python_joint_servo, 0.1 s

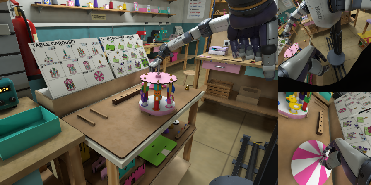R joints 60 71 -94 50 149 -45 -83, 507 -611 83, 0 0 -100, 87 49 0, 11, tips 15 28 124, 16 63 125, 6 44 71, -10 40 63, -21 40 57. L joints 97 63 -90 94 134 -110 -72, 402 318 385, -29 17 -94, 50 87 0, 6, tips 15 -32 124, 15 -62 125, 7 -43 74, -10 -40 66, -21 -39 59. Torso joints 805. Base. Camera 658 624 471, -2 -92 -39, -100 2 0
right.servo_j([1.042, 1.240, -1.642, 0.866, 2.608, -0.783, -1.453])
right.gripper.move(0.011)
right.move_thumb(0.015, 0.028, 0.124)
right.move_index(0.016, 0.063, 0.125)
right.move_middle(0.006, 0.044, 0.071)
right.move_ring(-0.010, 0.040, 0.063)
right.move_little(-0.021, 0.040, 0.057)
left.servo_j([1.698, 1.097, -1.569, 1.643, 2.340, -1.912, -1.264])
left.gripper.move(0.006)
left.move_thumb(0.015, -0.032, 0.124)
left.move_index(0.015, -0.062, 0.125)
left.move_middle(0.007, -0.043, 0.074)
left.move_ring(-0.010, -0.040, 0.066)
left.move_little(-0.021, -0.039, 0.059)
torso.move(0.805)
base.move(0.000, 0.000, 0.000)

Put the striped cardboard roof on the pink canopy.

right.servo_j([1.136, 1.311, -1.657, 0.994, 2.490, -0.775, -1.325])
right.gripper.move(0.000)
right.move_thumb(0.017, 0.047, 0.118)
right.move_index(0.018, 0.045, 0.119)
right.move_middle(0.006, 0.044, 0.068)
right.move_ring(-0.010, 0.040, 0.061)
right.move_little(-0.020, 0.041, 0.055)
left.servo_j([1.698, 1.099, -1.569, 1.645, 2.340, -1.912, -1.264])
left.move_thumb(0.015, -0.031, 0.124)
left.move_middle(0.006, -0.044, 0.074)
left.move_little(-0.022, -0.039, 0.059)
